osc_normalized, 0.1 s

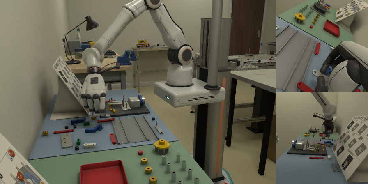R 565 238 865, -7 3 -100, 23 97 1, 1, tips 24 50 155, 26 81 157, 9 63 90, -14 59 80, -31 58 73. Base. Camera 717 1244 1264, -29 -92 -28, -95 31 -2

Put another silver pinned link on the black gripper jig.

[-0.079, -0.128, 0.021, -0.004, -0.019, 0.081, 1.00, 0.000, 0.000, 0.000, 0.000, 0.000, 0.000, 0.000, 0.000, 0.000, 0.000, 0.000, 0.000, 0.000, 0.000, 0.000, 0.000, 0.000, 0.000]
